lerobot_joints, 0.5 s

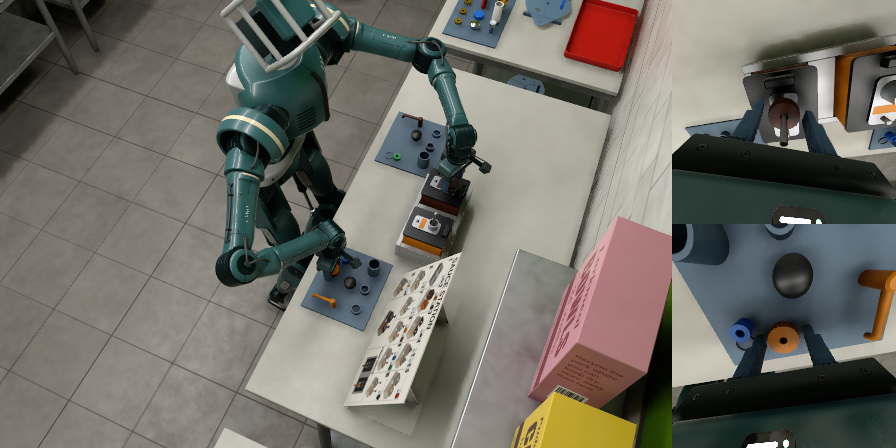R joints 56 69 -97 125 -124 67 64, 290 -273 24, 0 0 -100, 1 -100 0, 52. L joints 78 18 -84 76 -101 89 33, 526 69 159, 0 0 -100, -40 -92 0, 55. Torso joints 462. Base. Camera 664 -1018 1679, -22 46 -86, 91 41 -2
{"right_j1.pos": 55.8, "right_j2.pos": 68.5, "right_j3.pos": -97.1, "right_j4.pos": 124.7, "right_j5.pos": -124.4, "right_j6.pos": 66.9, "right_j7.pos": 63.6, "right_grip.pos": 48, "left_j1.pos": 78.2, "left_j2.pos": 18.5, "left_j3.pos": -84.4, "left_j4.pos": 75.5, "left_j5.pos": -101.4, "left_j6.pos": 88.8, "left_j7.pos": 33.2, "left_grip.pos": 50, "t1.pos": 461.5, "forward.pos": 0.0, "left.pos": 0.0, "turn_left.pos": 0.0}

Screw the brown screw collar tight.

{"right_j1.pos": 55.8, "right_j2.pos": 68.5, "right_j3.pos": -97.1, "right_j4.pos": 124.7, "right_j5.pos": -124.4, "right_j6.pos": 66.9, "right_j7.pos": 63.6, "right_grip.pos": 48, "left_j1.pos": 78.2, "left_j2.pos": 18.5, "left_j3.pos": -84.4, "left_j4.pos": 75.5, "left_j5.pos": -101.4, "left_j6.pos": 88.8, "left_j7.pos": 33.2, "left_grip.pos": 43, "t1.pos": 461.5, "forward.pos": 0.0, "left.pos": 0.0, "turn_left.pos": 0.0}
